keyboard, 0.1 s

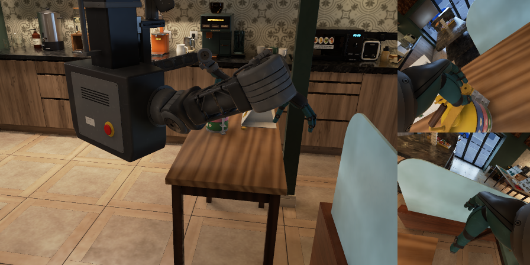R 314 385 1034, 5 99 14, 90 1 -43, 96, tips 15 -12 123, 21 106 124, 4 106 125, -13 107 122. L 125 458 1600, -1 100 1, -99 -1 15, 33, tips 16 -22 124, 24 -71 125, 6 -71 126, -10 -41 59. Base. Camera 1438, 0 38 93, 100 0 0

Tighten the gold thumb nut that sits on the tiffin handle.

L> d1 q9 ring 0 1 4
